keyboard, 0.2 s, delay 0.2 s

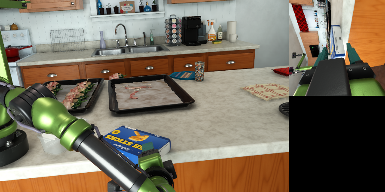R -2 367 574, -5 20 98, 24 95 -18, 62. Camera 1335, -2 32 95, 100 6 0

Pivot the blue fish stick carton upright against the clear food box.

> a1 f4 w16
